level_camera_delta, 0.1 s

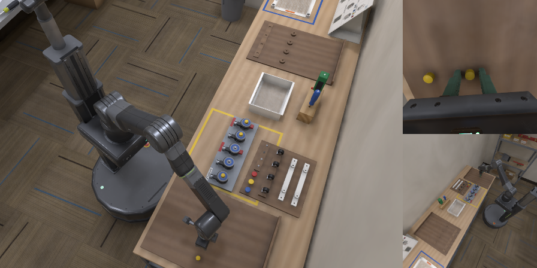R 23 1388 301, 0 100 0, 40 0 92, 35. Base. Camera 2189, 0 86 50, 100 0 0

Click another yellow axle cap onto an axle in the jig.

R501500499500500500472
